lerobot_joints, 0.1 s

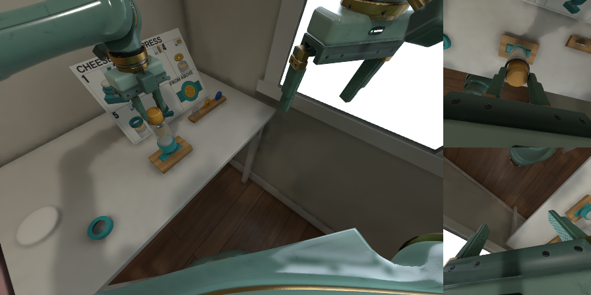R joints 122 56 -78 126 -110 135 -155, 345 -225 336, 0 0 -100, 0 100 0, 110. L joints 105 24 -88 88 137 -119 -36, 515 100 219, -2 2 -100, 63 -78 -3, 40. Torso joints 304. Base. Camera 151 -15 510, 57 -12 -81, -20 -98 0
{"right_j1.pos": 122.2, "right_j2.pos": 55.6, "right_j3.pos": -78.2, "right_j4.pos": 125.6, "right_j5.pos": -110.4, "right_j6.pos": 135.4, "right_j7.pos": -154.7, "right_grip.pos": 100, "left_j1.pos": 105.2, "left_j2.pos": 24.0, "left_j3.pos": -87.7, "left_j4.pos": 87.9, "left_j5.pos": 136.9, "left_j6.pos": -119.1, "left_j7.pos": -36.1, "left_grip.pos": 36, "t1.pos": 303.9, "forward.pos": 0.0, "left.pos": 0.0, "turn_left.pos": 0.0}

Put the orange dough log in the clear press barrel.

{"right_j1.pos": 122.2, "right_j2.pos": 55.7, "right_j3.pos": -78.2, "right_j4.pos": 125.7, "right_j5.pos": -110.4, "right_j6.pos": 135.4, "right_j7.pos": -154.7, "right_grip.pos": 100, "left_j1.pos": 103.5, "left_j2.pos": 24.2, "left_j3.pos": -87.6, "left_j4.pos": 88.3, "left_j5.pos": 134.7, "left_j6.pos": -117.9, "left_j7.pos": -36.6, "left_grip.pos": 33, "t1.pos": 304.0, "forward.pos": -0.1, "left.pos": 0.0, "turn_left.pos": 0.0}
